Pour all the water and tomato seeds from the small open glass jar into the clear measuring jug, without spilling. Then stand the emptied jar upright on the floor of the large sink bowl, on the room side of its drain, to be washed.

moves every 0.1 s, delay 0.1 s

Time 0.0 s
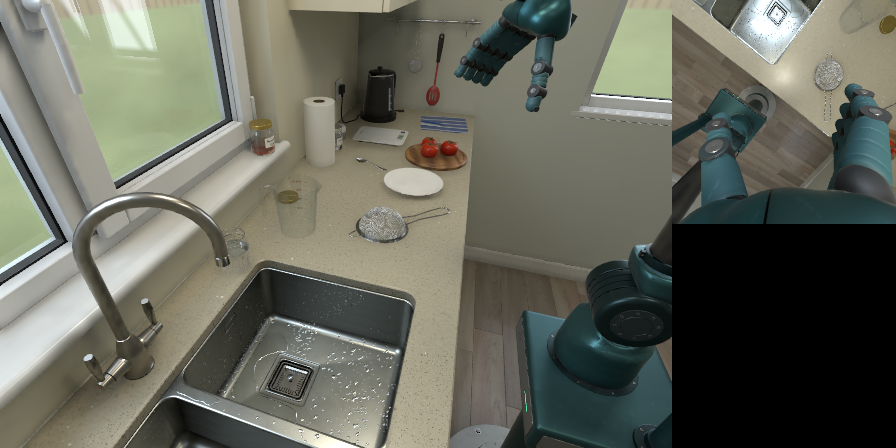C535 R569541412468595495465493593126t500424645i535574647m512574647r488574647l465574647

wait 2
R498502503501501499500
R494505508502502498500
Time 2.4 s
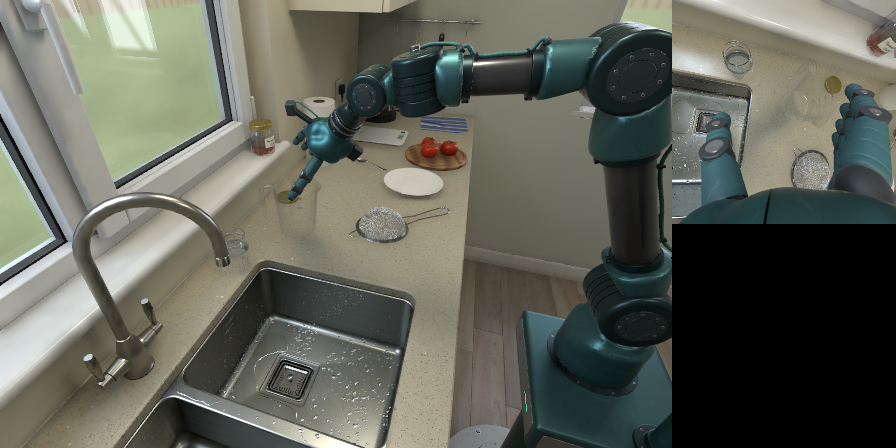C535 R478592431443576532519474595126t500424645i535574647m512574647r488574647l465574647

R467524473488500512500
R474520475489500510500
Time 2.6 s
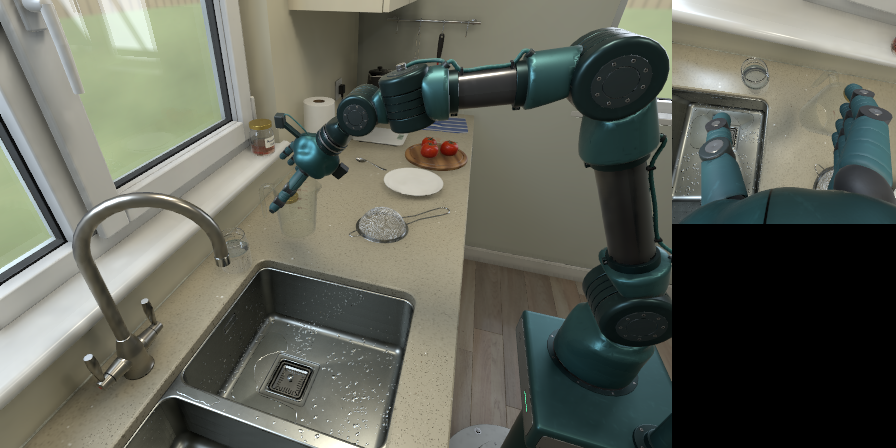C535 R470598425437573527522484596126t500424645i535574647m512574647r488574647l465574647

R480516479491500508500
R485512484493500506500
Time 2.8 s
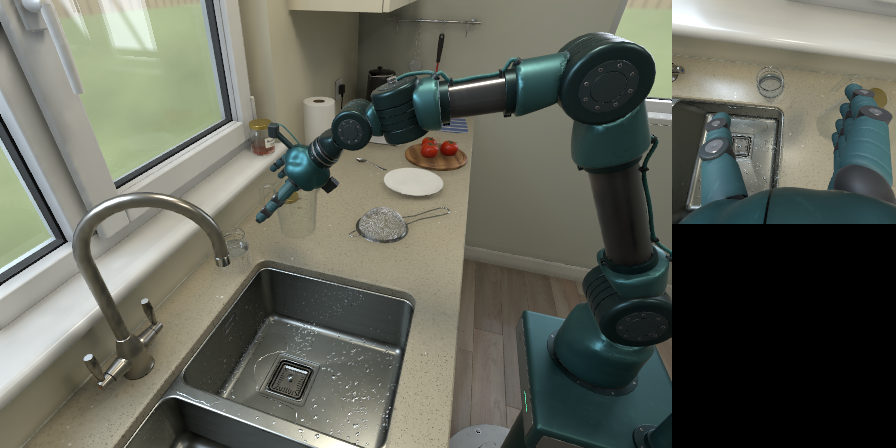C535 R465602420432570521523492597126t500424645i535574647m512574647r488574647l465574647

R490508490494500504500
R495504495
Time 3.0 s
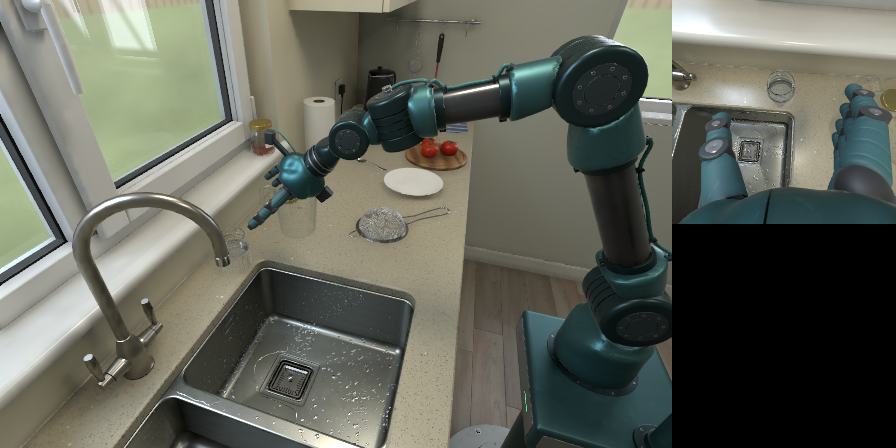C535 R461605417430569518523499597126t500424645i535574647m512574647r488574647l465574647

hold
hold
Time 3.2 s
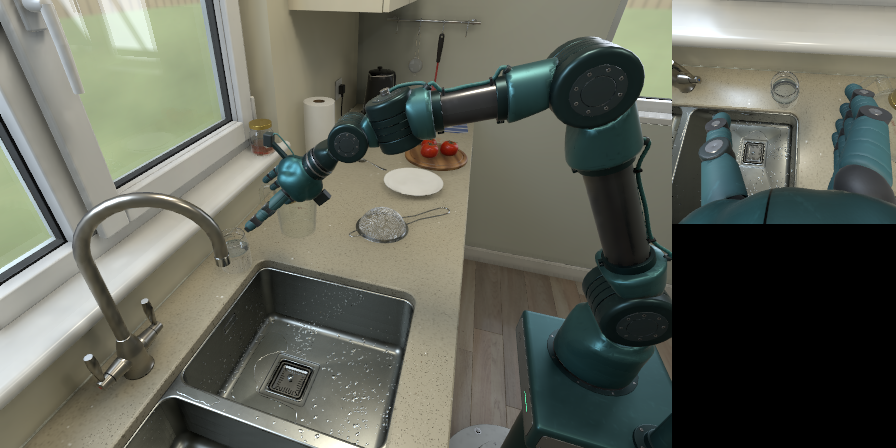C535 R461605416429568517523500597126t500424645i535574647m512574647r488574647l465574647

hold
R499504501t500503500i500497500m500497500r500497500l500497500
R496510501t500505500i500495500m500495500r500495500l500495500
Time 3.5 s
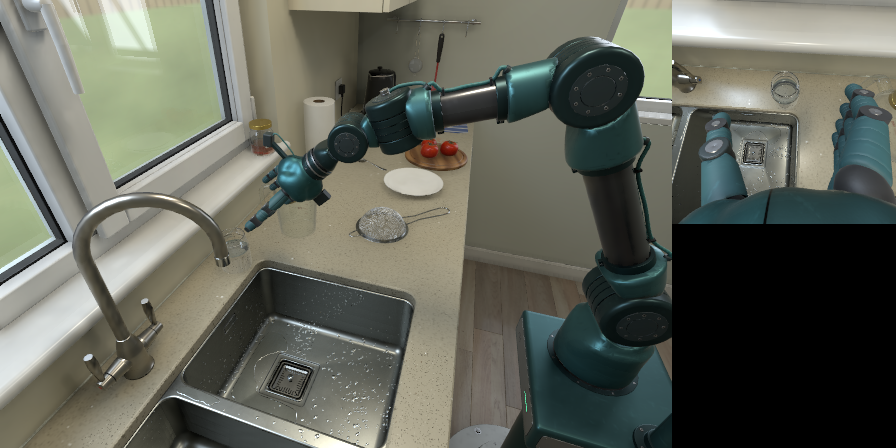C535 R461605416429568517523500597126t500424645i535574647m512574647r488574647l465574647

R492519502
R488527503t500504500i500496500m500496500r500496500l500496500
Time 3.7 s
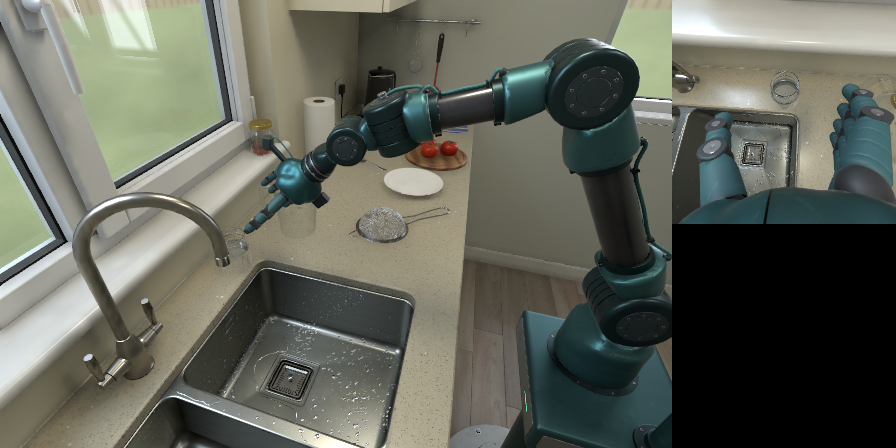C535 R460607417429568517523500597124t500428645i535570647m512570647r488570647l465570647

R485533505500500501500t500503500i500496500m500496500r500496500l500496500
R483535505t500503500i500496500m500496500r500496500l500496500
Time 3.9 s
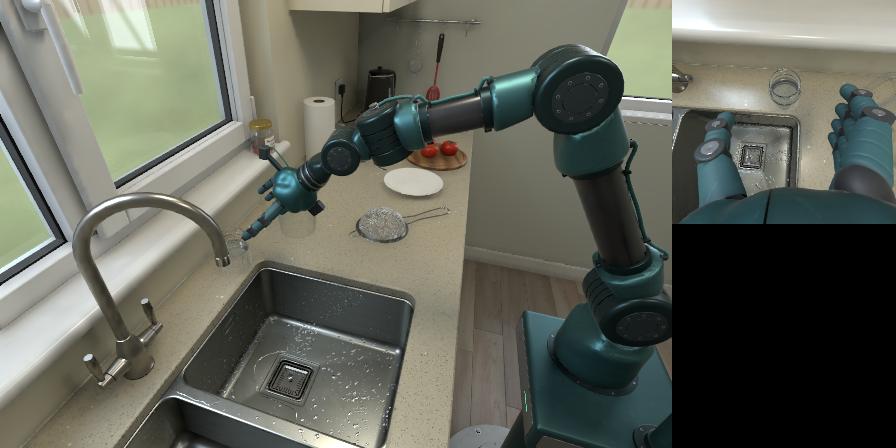C535 R457613417429568517523500597120t500430645i535568647m512568647r488568647l465568647

R481535506i500496500m500496500r500496500l500496500
R479534506t500503500i500496500m500496500r500496500l500496500
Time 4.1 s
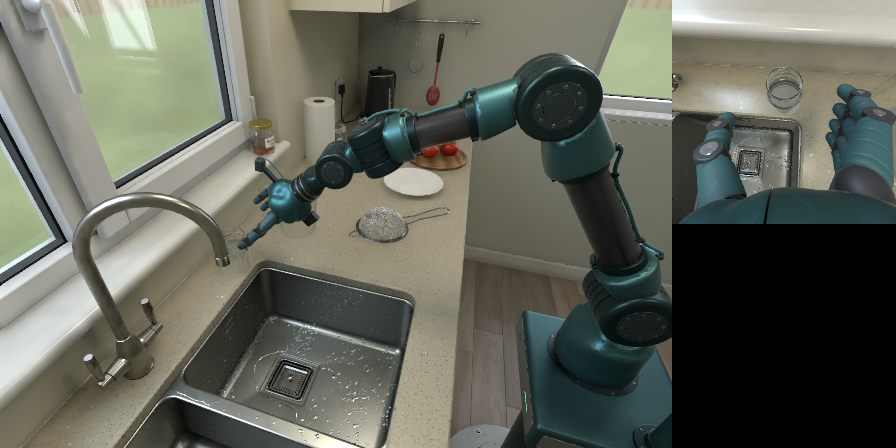C535 R453621419429568517523500597115t500431645i535565647m512565647r488565647l465565647

R479529506i500496500m500496500r500496500l500496500
R479526505t500503499i500496499m500496499r500496499l500496499
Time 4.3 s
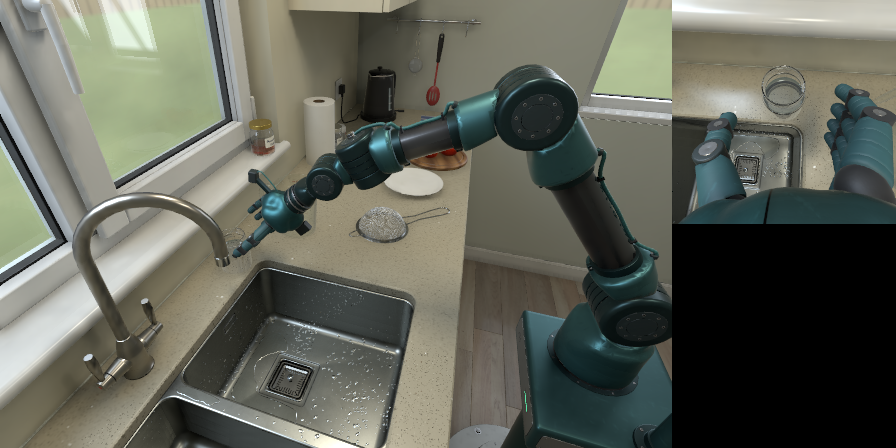C535 R449627420429568517523500597112t500433645i535562647m512562647r488562647l465562647

R480522504t500503499i500496499m500496499r500496499l500496499
R482518504t500504500i500496500m500496500r500496500l500496500
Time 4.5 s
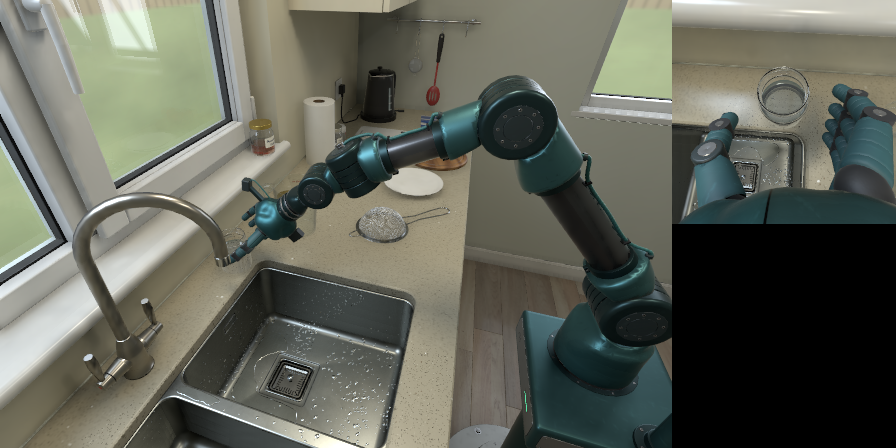C535 R445633421429568517523500597107t500434645i535560647m512560647r488560647l465560647

R484515503t500504499i500495500m500495500r500495500l500495500
R486514503t500504499i500494500m500494500r500494500l500494500
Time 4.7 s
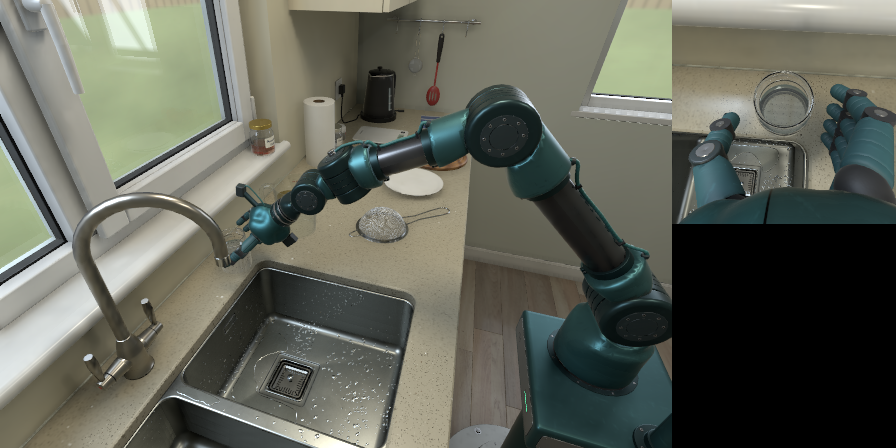C535 R441636422429568517523500597103t500436645i535558646m512558646r488558646l465558646

R490510502t500504500
R494507502t500504500i500495500m500495500r500495500l500495500
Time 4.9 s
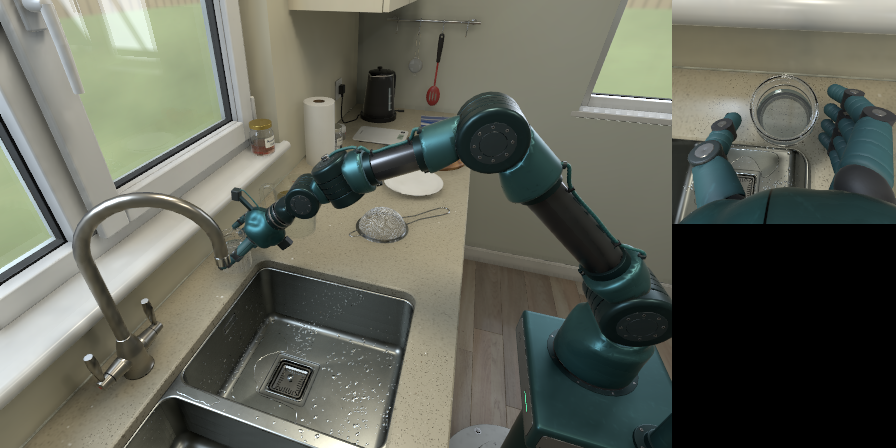C535 R438640422429568517523500597096t500439644i535553646m512553646r488553646l465553646

R497502501t500505500i500494500m500494500r500494500l500494500
Rt500505500i500494500
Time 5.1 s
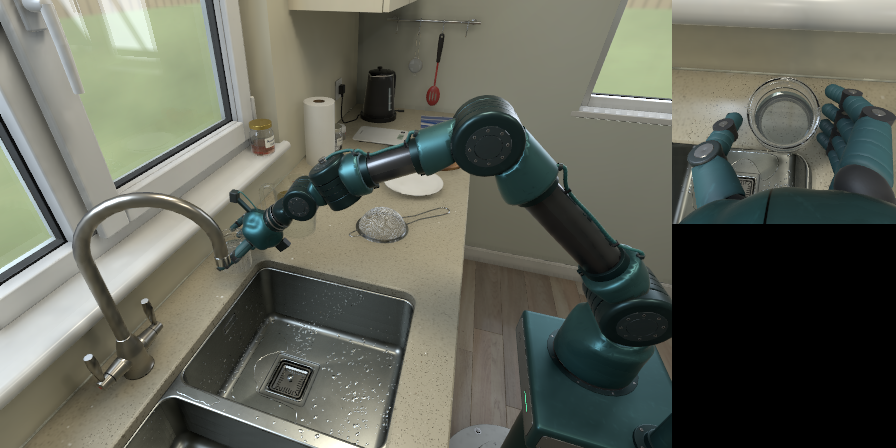C535 R437640423428568517523500597094t500440644i535551646m512551646r488551646l465551646

Rt500506500i500494500m500494500r500494500l500494500
R500500500t500506500i500495500m500494500r500494500l500494500
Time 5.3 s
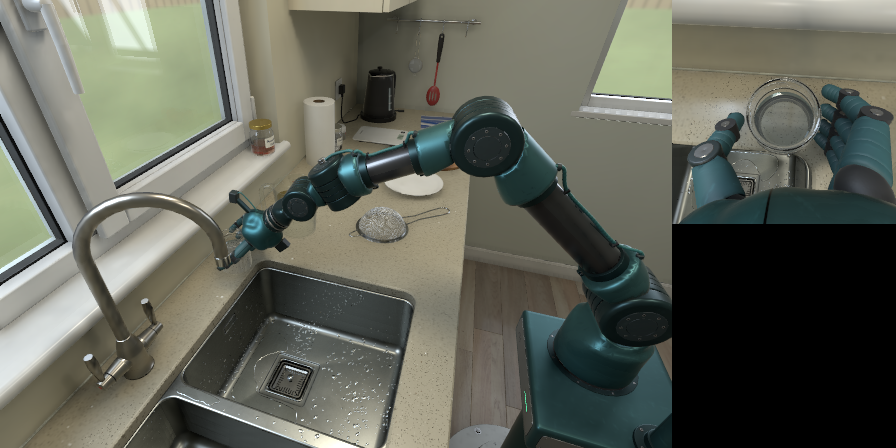C535 R437640423428568517523500597088t500442644i535548646m512548646r488548646l465548646

Rt500506500i500495500m500495500r500495500l500495500
Rt500506500i500495500m500495500r500495500l500495500
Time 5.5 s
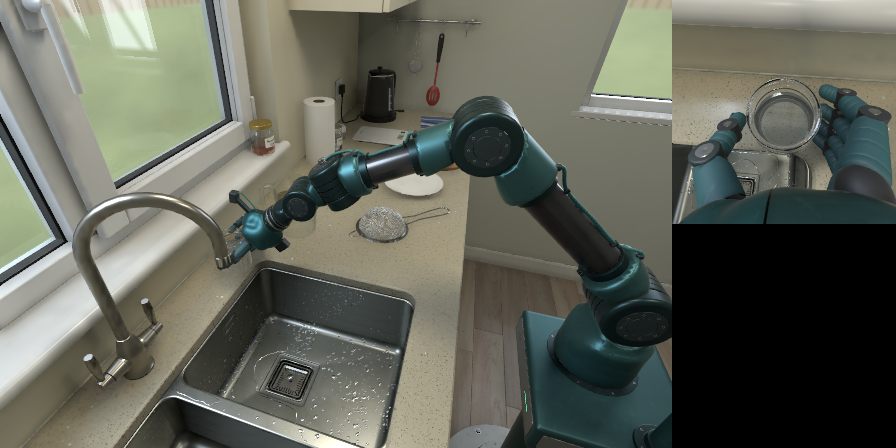C535 R437640423428568517523500597080t500445644i535544646m512544646r488544646l465544646

Rt500506500i500495500m500495500r500495500l500495500
Rt500506500i500495500m500495500r500500501l500495500
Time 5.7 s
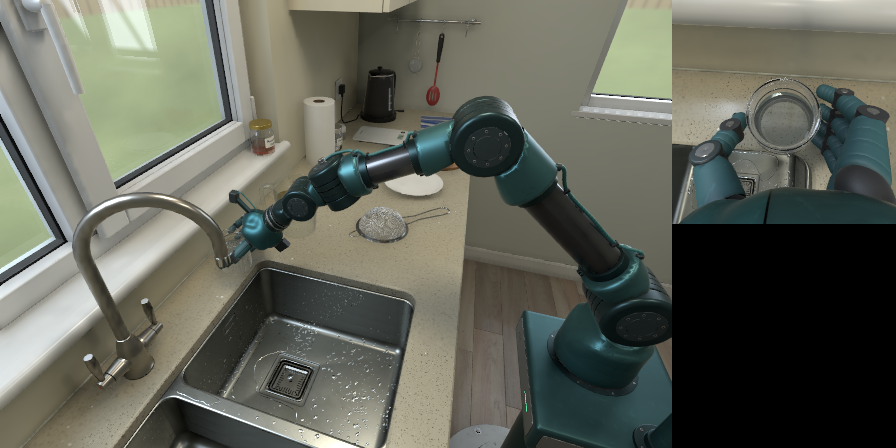C535 R437640423428568517523500597077t500447644i535542646m512543646r488543646l465542646

Rt500506500i500495500m500500501r500501500l500495500
Rt500506500i500495500m500501500l500495500
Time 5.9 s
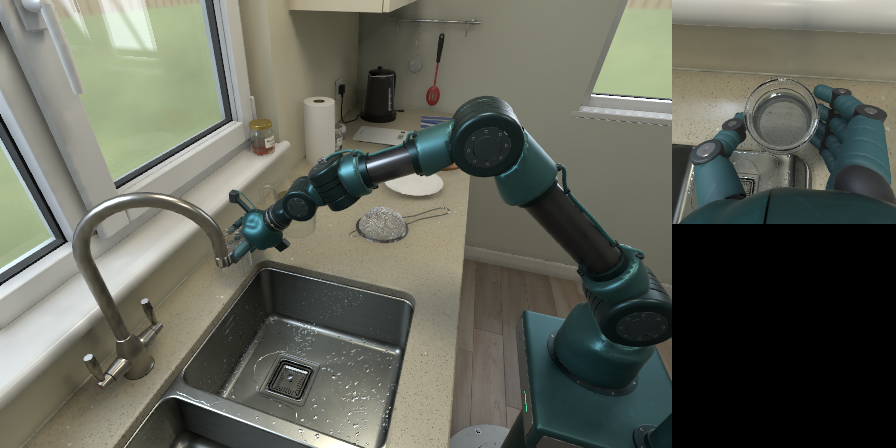C535 R437640423428568517523500597073t500451644i535539646m512541647r488543647l465539646

Rt500505500i500495500l500495500
Rt500505500i500495500l500500501
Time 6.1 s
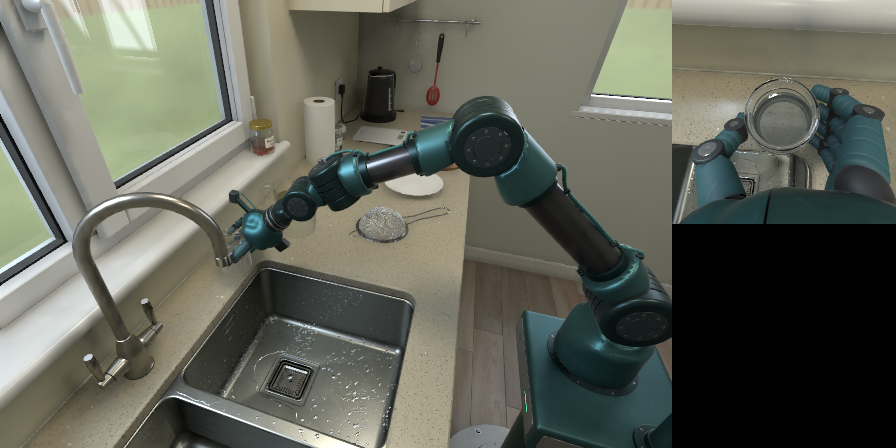C535 R437640423428568517523500597072t500453644i535537646m512542647r488544647l465538646

Rt500500499i500495500
Rt500499500i500495500
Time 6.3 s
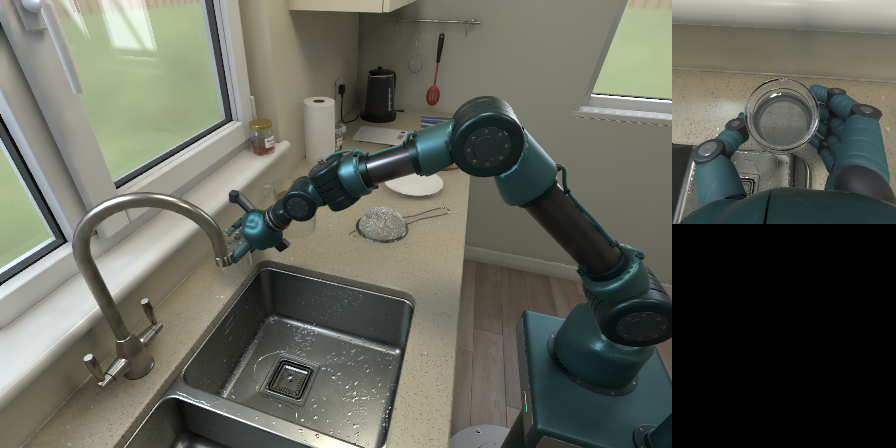C535 R437640423428568517523500597071t500454644i535534646m512542647r488544646l465538647

Rt500499500i500495500l500500499
Ri500495500
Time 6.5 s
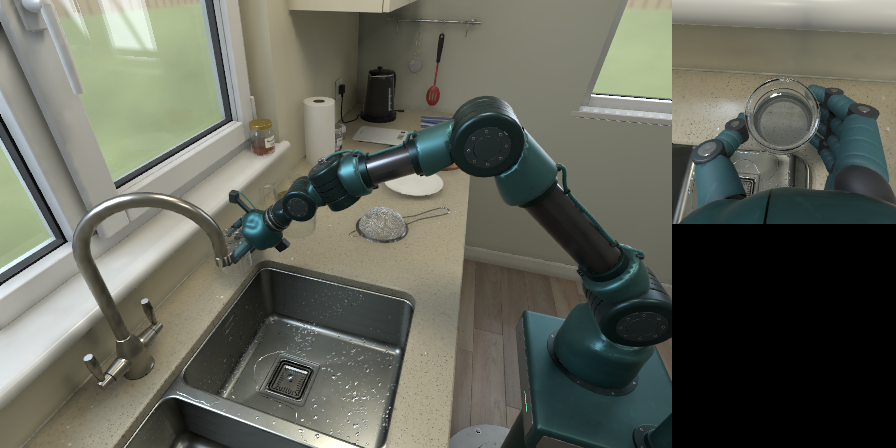C535 R437640423428568517523500597072t500453644i535531646m512542647r488544646l465538647

Ri500495500
Rt500502500i500501500
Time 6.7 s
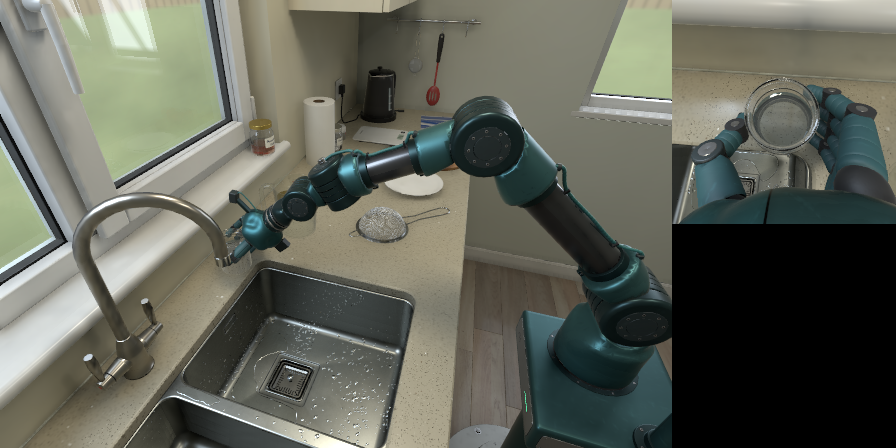C535 R437640423428568517523500597072t500453644i535529647m512542646r488544646l465538646

Rt500514499i500496499m500495500r500495500l500495500
Rt500527496i500492498m500490499r500490499l500490499
Rt500534493i500487497m500486499r500486499l500486499
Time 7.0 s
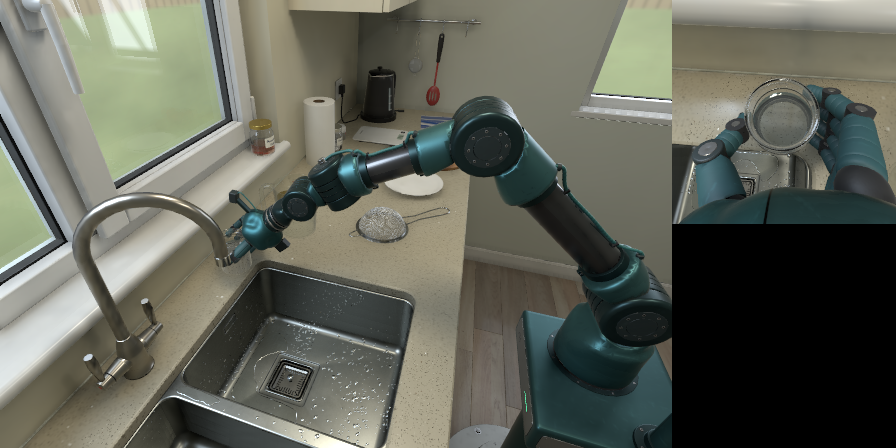C535 R437640423428568517523500597069t500455644i535529646m512541647r488543646l465538646

Ri500487497l500487498
Rt500534492i500485497m500484498r500485499l500484498
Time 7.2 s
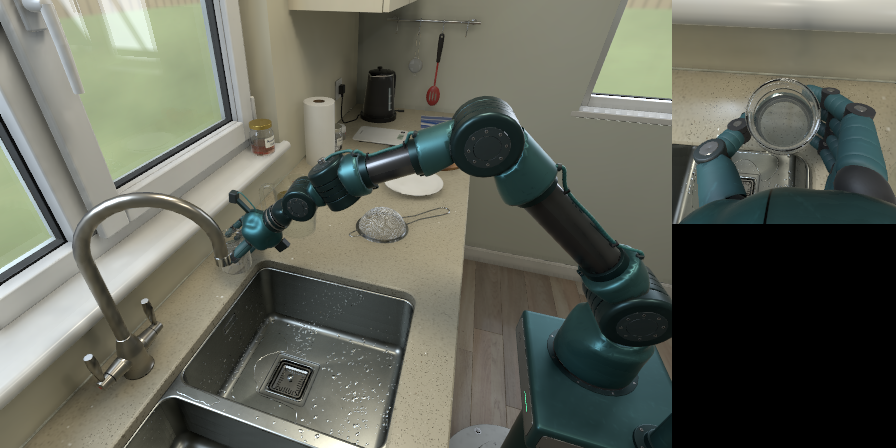C535 R437640423428568517523500597066t500457644i535528646m512540646r488542646l465537646

hold
hold
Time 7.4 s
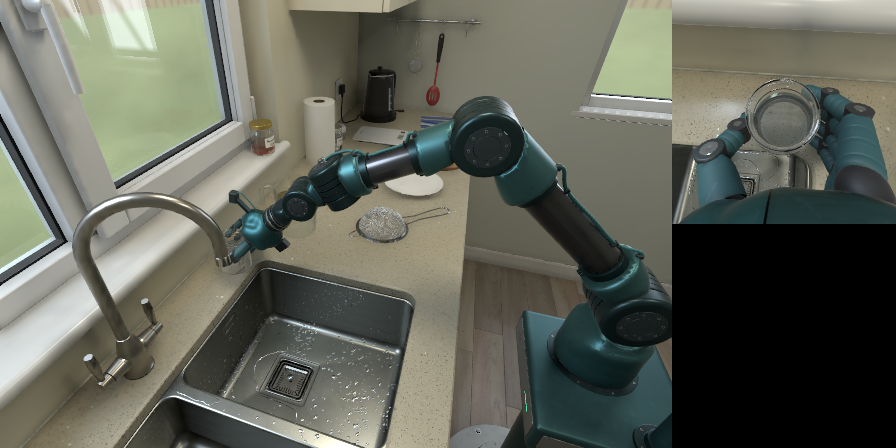C535 R437640423429568517523500597066t500457644i535527646m512540647r488541647l465536646

R501498500m500485498
R502495500
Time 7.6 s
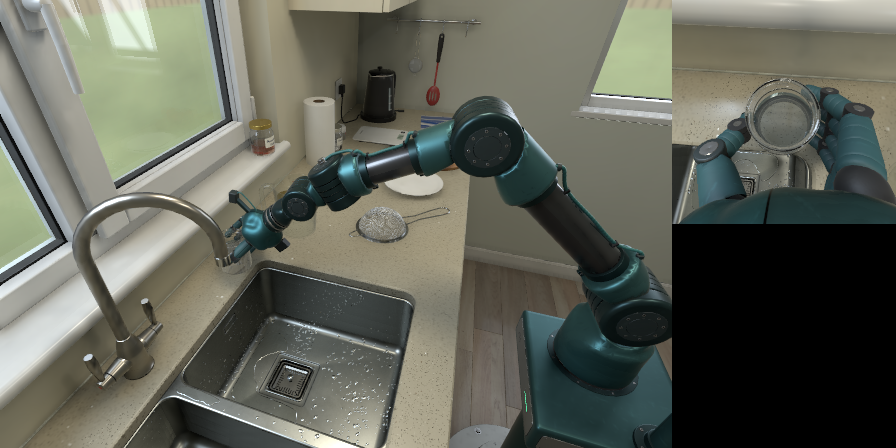C535 R437640423429568517523500597066t500456644i535527647m512540647r488541647l465536646

R503487501
R505479503
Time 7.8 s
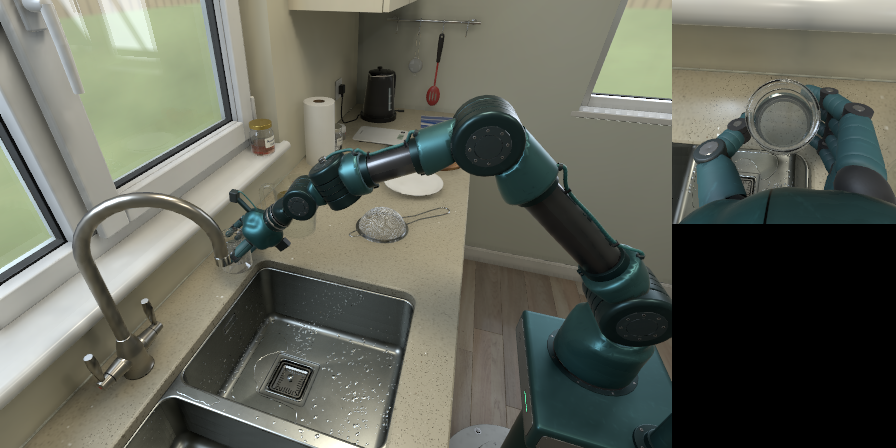C535 R438639423429568517523500597066t500457644i535527647m512540647r488541647l465536647

R507470505500501500500
R509463508500503500500
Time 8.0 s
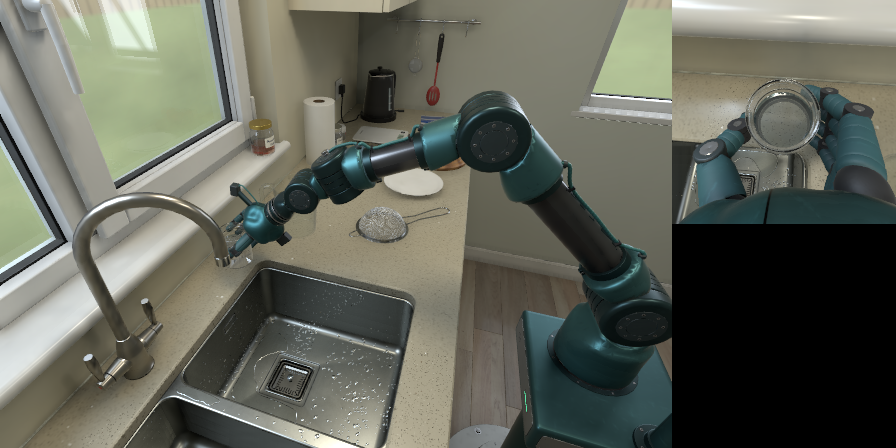C535 R439634424429568517523500597066t500457644i535527647m512540647r488541647l465536647

R510457511500504500500
R512454514500504500500
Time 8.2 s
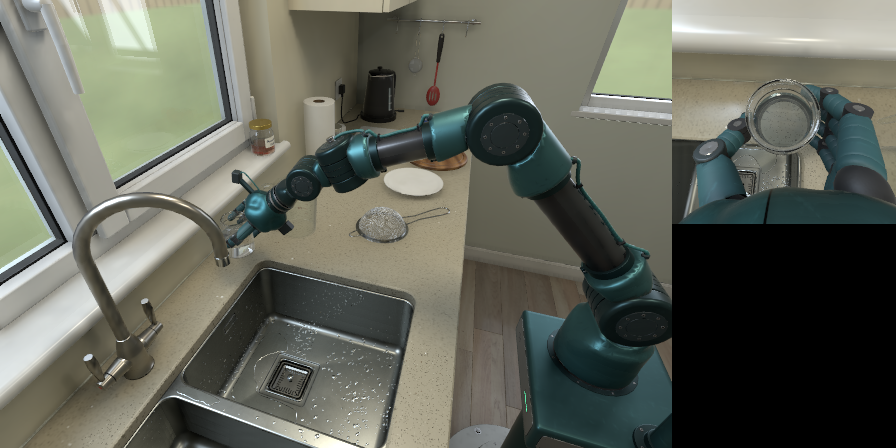C535 R441627425429568519526500597066t500457644i535527647m512540647r488541647l465536647

R513454517500504500500
R514456521500504500500
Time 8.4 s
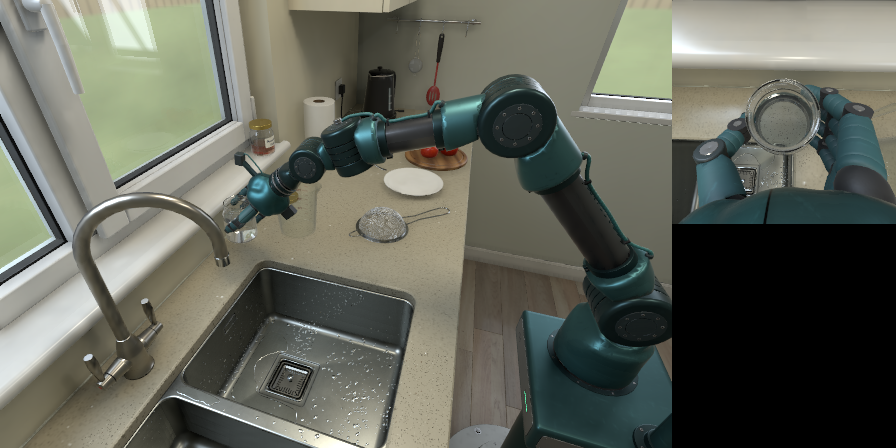C535 R443617428430568521528500596066t500457644i535527647m512540647r488541647l465536647

R515460524500505500500
R518463527500505500500
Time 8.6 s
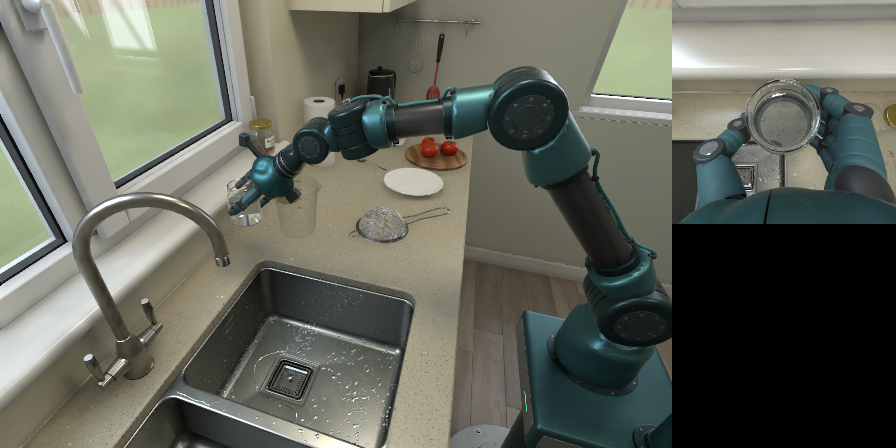C535 R446609433430568523531500595066t500457644i535527647m512540647r488541647l465536647

R521471530500504500500
R524477534501504500500
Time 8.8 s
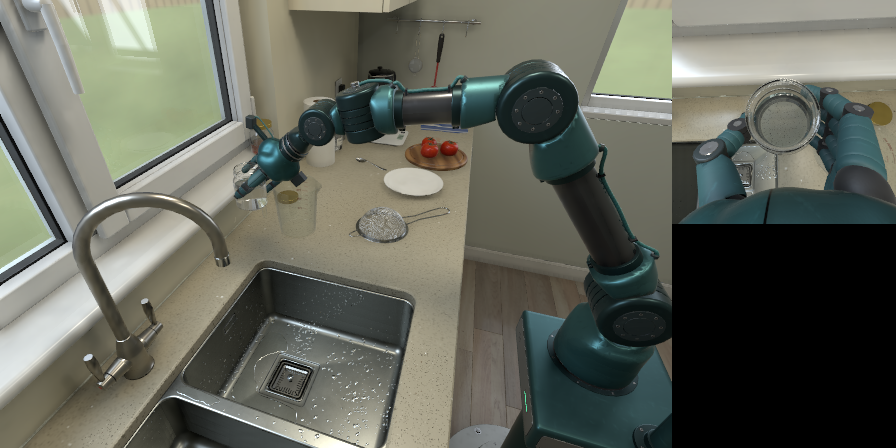C535 R450601439431568525535500594066t500457644i535527647m512540647r488541647l465536647

R526485537501504500500
R527491539502503499500
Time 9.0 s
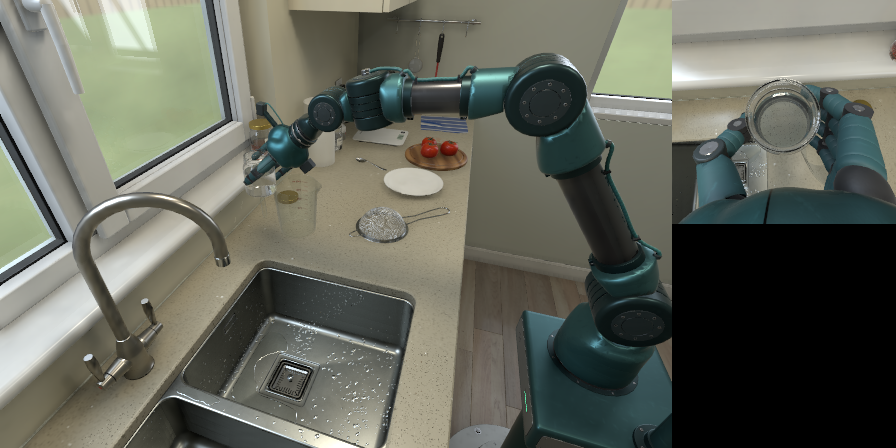C535 R455597446432568528537499593066t500457644i535527647m512540647r488541647l465536647

R528497541504501498500
R529501540505500498500
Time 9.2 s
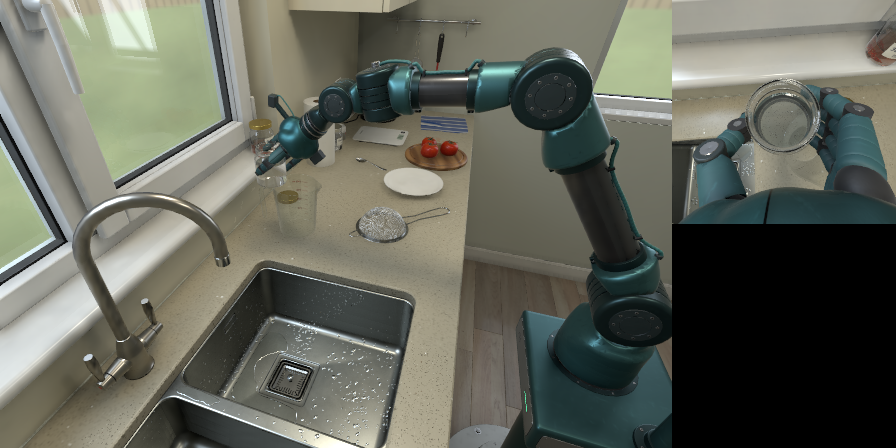C535 R461596454433568530539498592066t500457644i535527647m512540647r488541647l465536647

R529503538506498498500
R526504536506497498500
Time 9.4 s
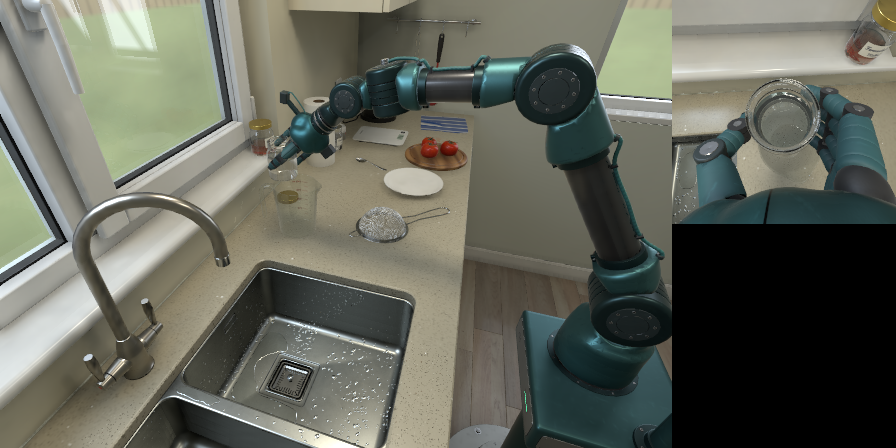C535 R467597463434568532538494592066t500457644i535527647m512540647r488541647l465536647

R523504531505497497500
R518503525504497498500
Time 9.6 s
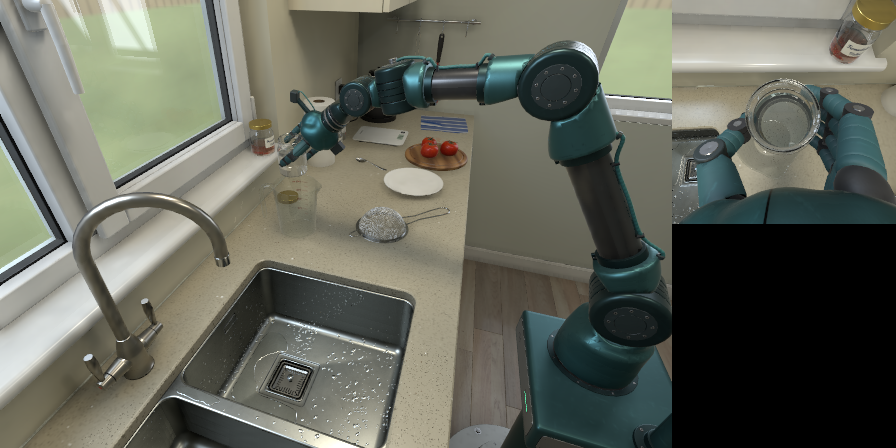C535 R473598471434567533535488593066t500457644i535527647m512540647r488541647l465536647

R513502517503498498500
R508502510502498499500
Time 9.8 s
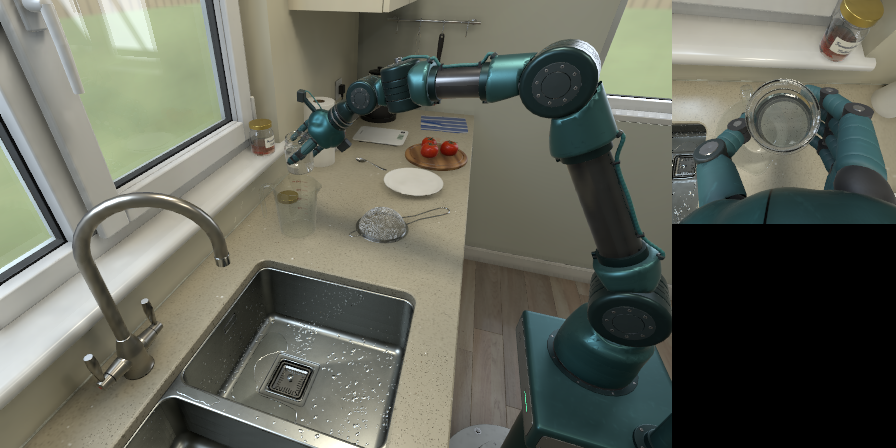C535 R475599475434567534534486593066t500457644i535527647m512540647r488541647l465536647

R504500504
hold
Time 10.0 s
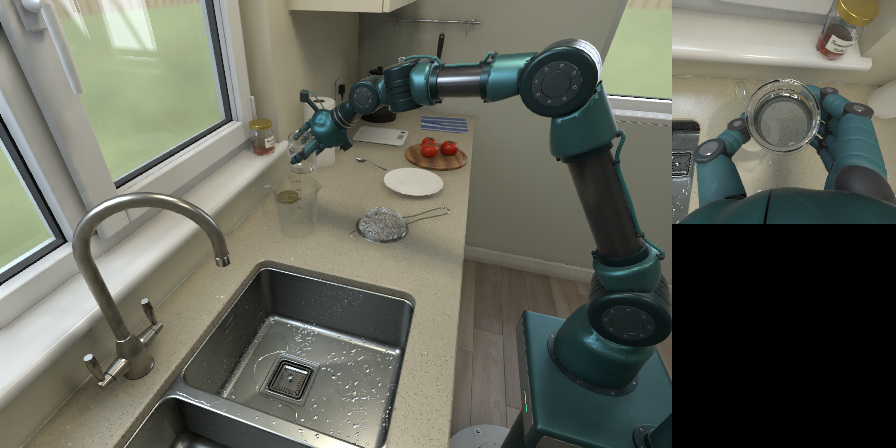C535 R477599476434567534532485593066t500456644i535527647m512540647r488541647l465536647

hold
hold
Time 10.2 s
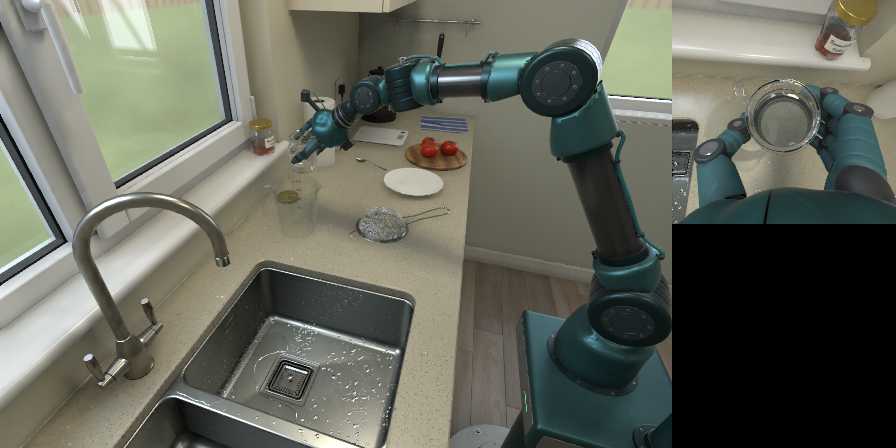C535 R477599476434567534532485593066t500456644i535527647m512540647r488541647l465536647

R499499500502499500500
R499499500504497499500
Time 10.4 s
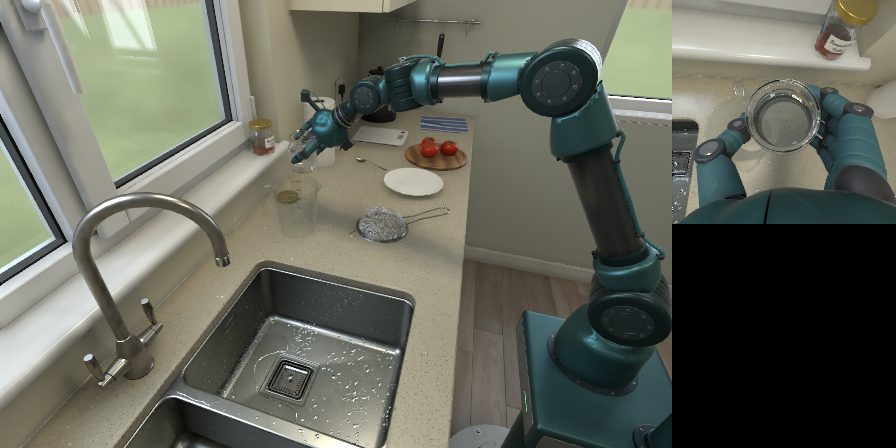C535 R477599476434567534532485593066t500456644i535527647m512540647r488541647l465536647

R498498500506495498500
R497497500509492497500
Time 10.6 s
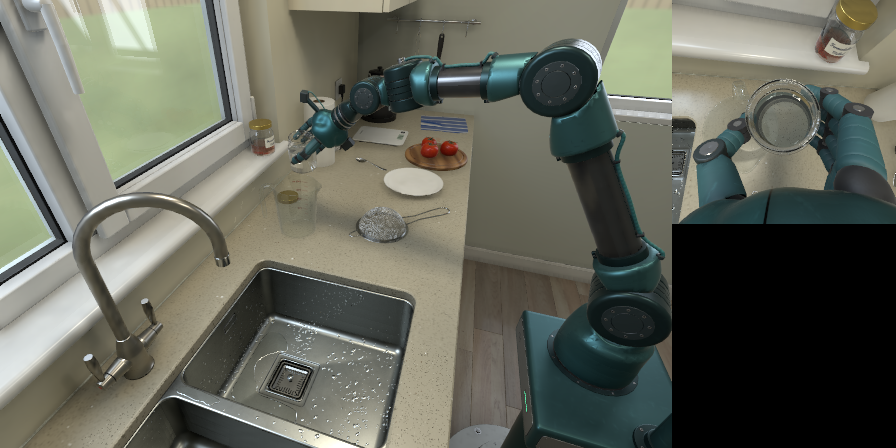C535 R477599476434567534529481594066t500456644i535527647m512540647r488541647l465536647

R495496499512490497500
R495496499514488497500
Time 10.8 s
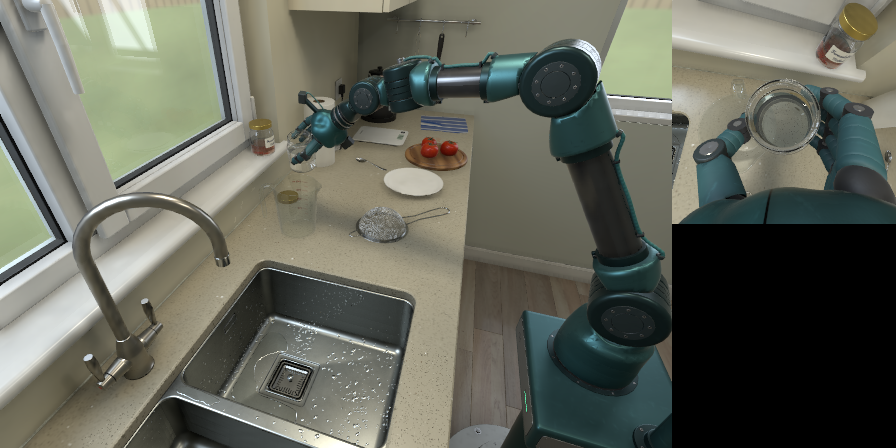C535 R476598476433566535523474594066t500456644i535527647m512540647r488541647l465536647

R495496498514488496500
R495497498514488496500
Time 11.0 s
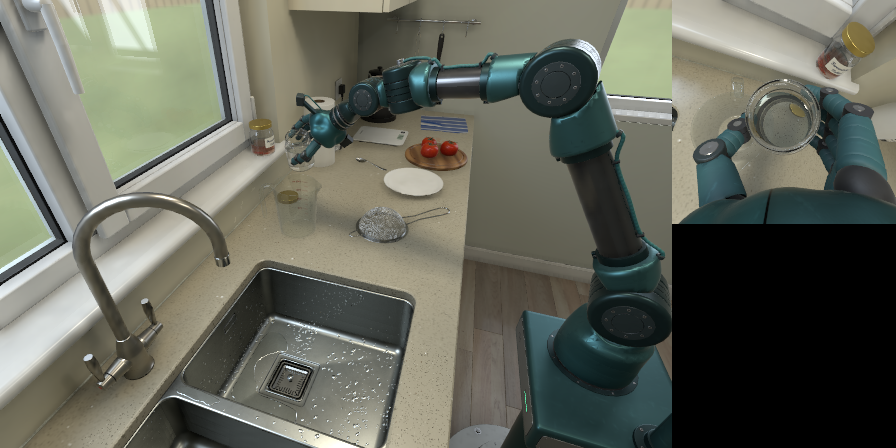C535 R474597476432564536512462592066t500456644i535527647m512540647r488541647l465536647

R495497497515488497500
R496498497516488497500
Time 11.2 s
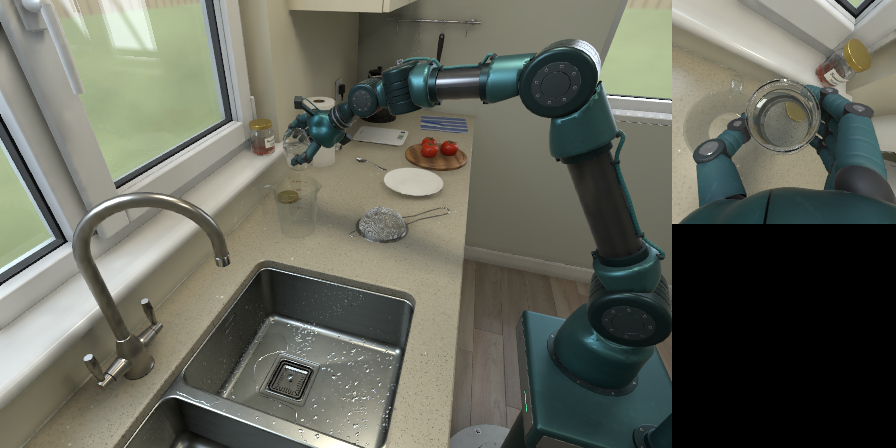C535 R473597476430561536503452588066t500456644i535527647m512540647r488541647l465536647

R496498496516489497500
R496498496516489497500
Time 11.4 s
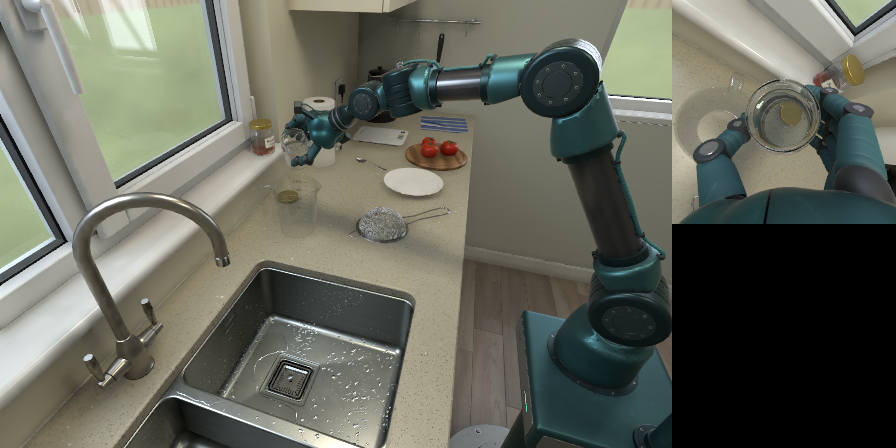C535 R472597475428559537495442581066t500456644i535527647m512540647r488541647l465536647

R497499497516490498500
R498500498516490498500
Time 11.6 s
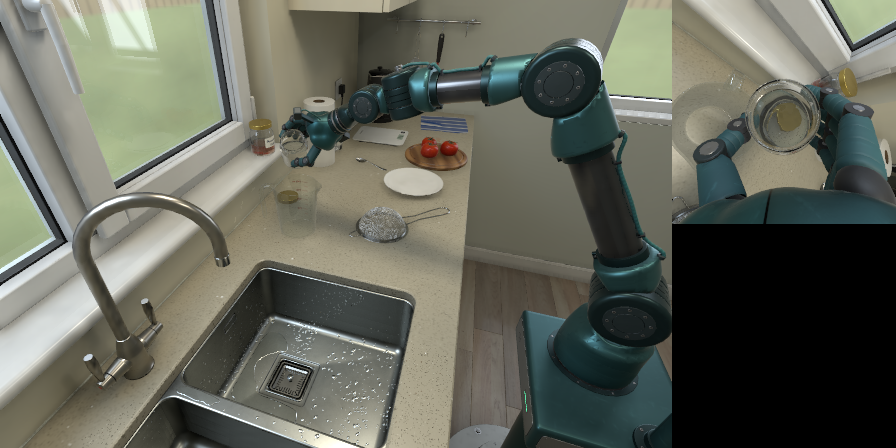C535 R471596474426556539488433574066t500456644i535527647m512540647r488541647l465536647

R498501499516490498500
R497501500517490498500
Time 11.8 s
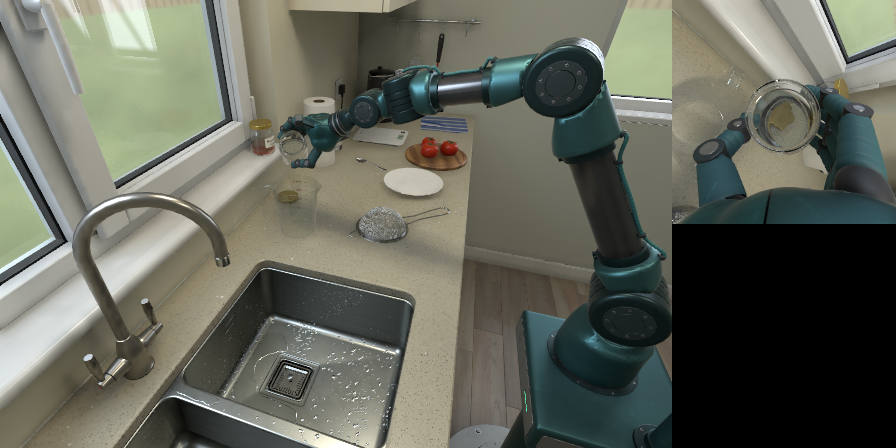C535 R471597474424552539482426564066t500456644i535527647m512540647r488541647l465536647

R497502501517491497500
R497503502517491497500
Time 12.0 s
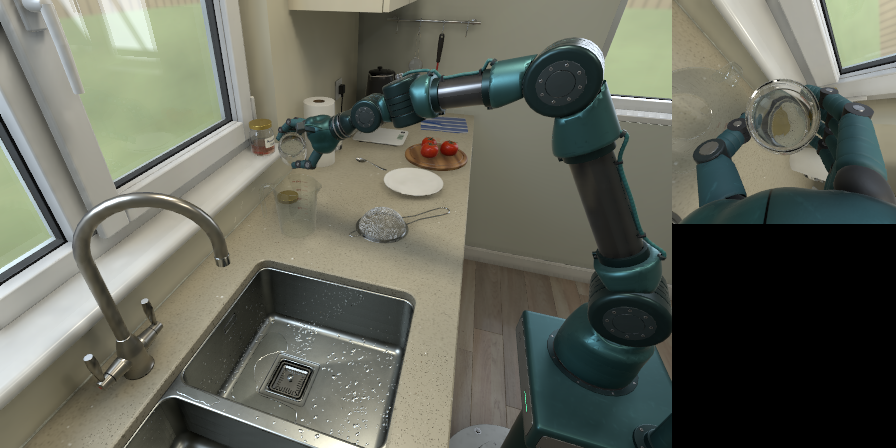C535 R470597474423549540476419553066t500456644i535527647m512540647r488541647l465536647

R497502503517491498500
R498502504516492498500
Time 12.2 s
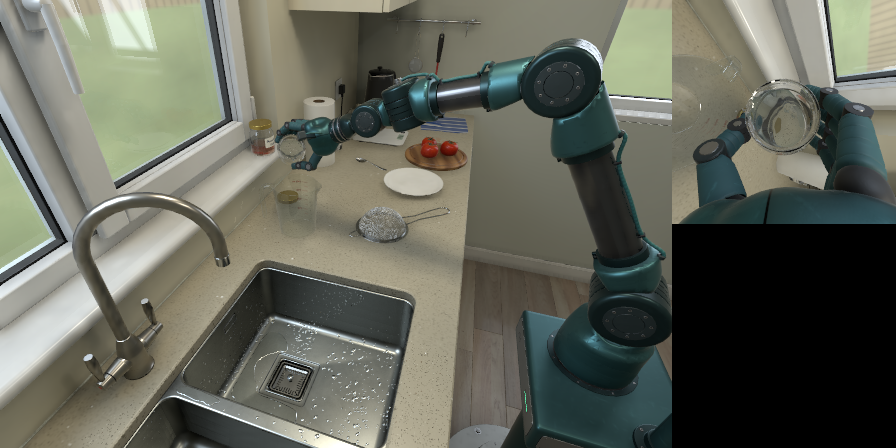C535 R469598475421545541472413541066t500456644i535527647m512540647r488541647l465536647

R498501503515493498500
R497501502515494498500
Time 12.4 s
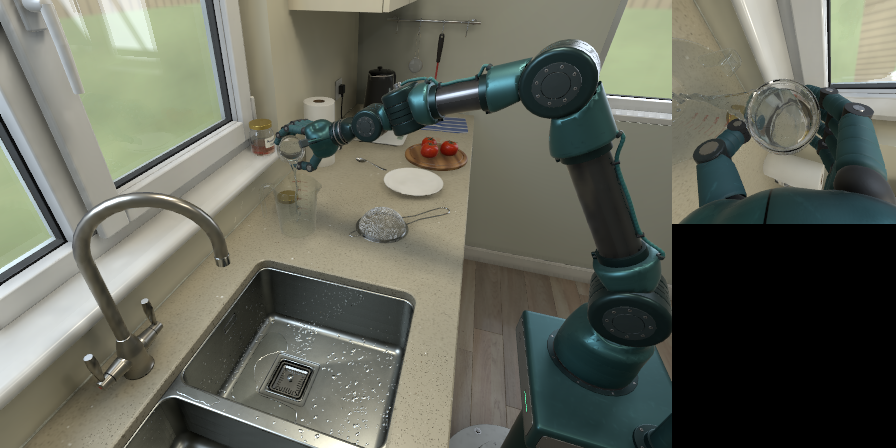C535 R469598476420543542469411532066t500456644i535527647m512540647r488541647l465536647

R498500501515494498500
R498500499516494498500
